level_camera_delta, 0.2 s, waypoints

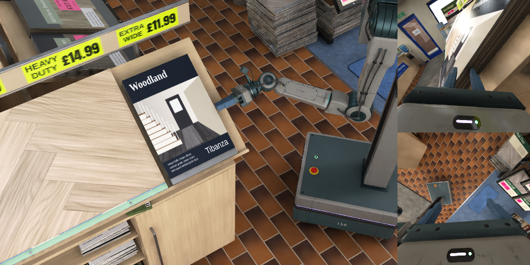R 482 952 2056, 0 100 0, 27 0 96, 110. L 5 1391 1275, -90 22 -36, -20 52 83, 31. Camera 2372, -4 77 64, 100 5 0

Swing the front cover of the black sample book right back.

R499500499500500500500 L492502496501500500500
